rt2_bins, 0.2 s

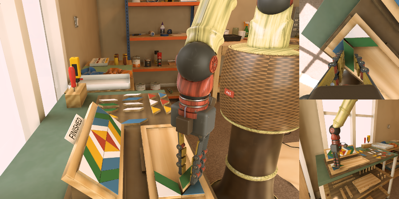R 591 354 68, 0 0 -100, 52 -85 0, 27. Base. Camera 837 759 445, -31 -88 -37, -94 34 -1

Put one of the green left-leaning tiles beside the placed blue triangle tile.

0 128 128 124 128 128 128 218 128 128 128
